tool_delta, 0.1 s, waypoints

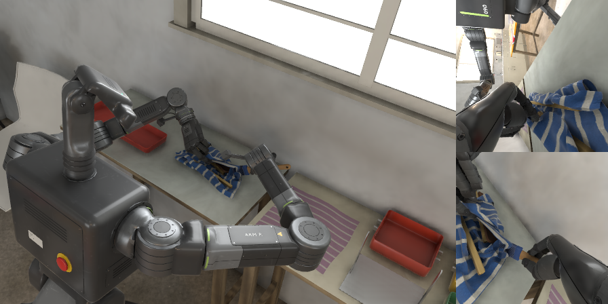R 159 923 1010, 7 98 16, 19 -17 97, 0, tips 29 47 121, 26 59 127, 7 51 125, -10 43 56, -22 42 51. L -10 926 1078, 67 74 -6, 9 0 100, 0, tips 1 -58 117, 18 -32 117, 8 -59 131, -10 -43 56, -22 -41 51. Base. Camera 1757, 4 64 77, 100 -7 0

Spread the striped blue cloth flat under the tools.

R484499501500499502500t492531481i492474488m498482489r500499501l500499501 L508505494499501499500t519475484i498503497m495532480r500500500l501501501 B500500499
